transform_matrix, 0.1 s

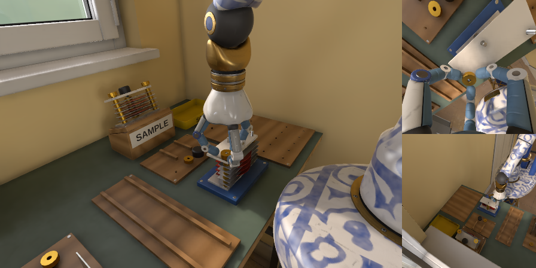R 357 19 90, 0 0 -100, -95 -30 0, 31, tips 0 -24 132, 22 9 132, -18 15 132. Base. Camera 149 348 365, 56 -67 -49, -78 -62 -5
matrix: 0.299 -0.954 0.002 0.357 -0.954 -0.299 0.003 0.019 -0.002 -0.003 -1.000 0.090; gripper: 0.031; thumb: 0.000 -0.024 0.132; index: 0.022 0.009 0.132; middle: -0.018 0.015 0.132
base: 0.000 0.000 0.000

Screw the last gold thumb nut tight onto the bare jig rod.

gripper: 0.035; thumb: 0.000 -0.025 0.132; index: 0.023 0.012 0.132; middle: -0.021 0.014 0.132
